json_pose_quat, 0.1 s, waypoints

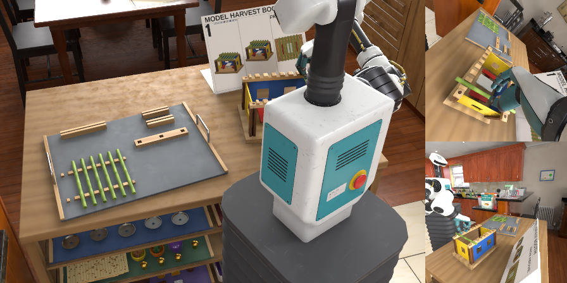R 460 -480 205, -1 1 -100, 49 87 1, 17, tips 14 31 124, 24 63 125, 6 63 125, -10 40 66, -21 39 59. Base. Camera -507 578 1076, 64 -43 -64, -57 -82 -2
{"arm": {"position": [0.460, -0.480, 0.205], "rotation": [0.005, -0.251, -0.968, -0.004], "gripper": 0.017, "thumb": [0.014, 0.031, 0.124], "index": [0.024, 0.063, 0.125], "middle": [0.006, 0.063, 0.125], "ring": [-0.010, 0.040, 0.066], "little": [-0.021, 0.039, 0.059]}, "base": [0.000, 0.000, 0.000]}

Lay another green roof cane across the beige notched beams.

{"arm": {"position": [0.460, -0.480, 0.204], "rotation": [-0.002, -0.251, -0.968, -0.001], "thumb": [0.014, 0.032, 0.124], "index": [0.024, 0.062, 0.125], "ring": [-0.010, 0.041, 0.066], "little": [-0.021, 0.039, 0.060]}}
